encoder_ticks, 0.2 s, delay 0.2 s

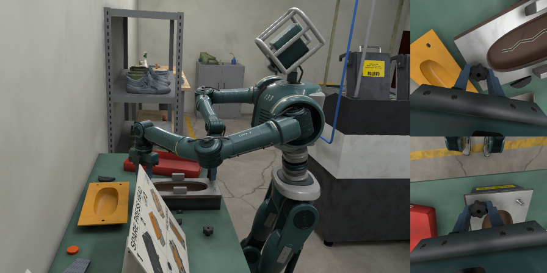R joints 85 10 -102 111 -99 80 -93, 314 30 99, 0 0 -100, -26 96 0, 36. L joints 70 15 -69 60 -114 93 100, 579 110 99, 0 0 -100, -86 51 0, 36. Torso joints 478. Base. Camera 379 1345 697, -2 -95 -31, -100 0 6
3016,2158,890,3308,921,2959,991,36,2849,2221,1261,2733,748,3109,3186,36,478,0,0,2048

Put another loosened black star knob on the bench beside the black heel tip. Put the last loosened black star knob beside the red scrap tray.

3044,2154,874,3305,943,2938,429,0,2841,2220,1287,2736,729,3120,3442,0,479,0,0,2048
